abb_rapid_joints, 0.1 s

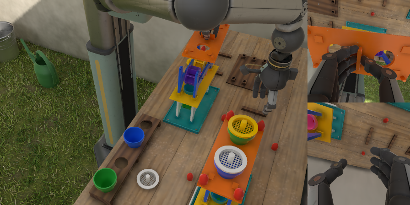R joints 109 30 -117 99 -70 14 47, 546 -168 263, 0 0 -100, -34 94 0, 49, tips 0 -34 145, 23 33 147, 0 33 147, -23 33 147. L joints 127 5 -101 130 -62 25 -48, 300 -13 344, 0 6 -100, 10 -99 -6, 2, tips 0 10 144, 23 -9 147, 0 -9 146, -23 -9 147. Torso joints 770. Base. Camera 530 -895 943, -31 62 -72, 90 44 -1
T_ROB_R: MoveAbsJ [109.4,29.7,-117.2,98.7,-70.2,13.8,47.5], vmax, fine, tool0;
T_ROB_R: g_MoveTo 48.9;
T_ROB_R: Set_thumb [0.0,-34.0,144.7];
T_ROB_R: Set_index [23.0,32.5,146.9];
T_ROB_R: Set_middle [0.0,32.6,146.7];
T_ROB_R: Set_ring [-23.0,32.9,146.8];
T_ROB_L: MoveAbsJ [126.5,4.8,-101.2,130.2,-62.4,24.5,-47.5], vmax, fine, tool0;
T_ROB_L: g_MoveTo 1.6;
T_ROB_L: Set_thumb [0.0,10.2,144.1];
T_ROB_L: Set_index [23.0,-8.7,146.7];
T_ROB_L: Set_middle [0.0,-9.1,146.1];
T_ROB_L: Set_ring [-23.0,-9.2,146.6];
Set_torso [770.5];
Set_base [0.0,0.0,0.0];

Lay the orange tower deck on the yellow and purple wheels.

T_ROB_R: MoveAbsJ [109.4,29.7,-117.1,98.6,-70.2,13.8,47.5], vmax, fine, tool0;
T_ROB_R: g_MoveTo 49.6;
T_ROB_R: Set_thumb [0.0,-34.3,144.7];
T_ROB_R: Set_index [23.0,32.7,146.9];
T_ROB_R: Set_middle [0.0,32.4,146.6];
T_ROB_R: Set_ring [-23.0,32.6,146.8];
T_ROB_L: MoveAbsJ [124.9,-0.2,-101.4,128.7,-61.1,22.0,-48.1], vmax, fine, tool0;
T_ROB_L: g_MoveTo 0.0;
T_ROB_L: Set_thumb [0.0,-18.8,126.1];
T_ROB_L: Set_index [23.0,9.2,137.7];
T_ROB_L: Set_middle [0.0,6.8,138.1];
T_ROB_L: Set_ring [-23.0,8.7,137.7];
Set_base [0.1,0.0,0.0];
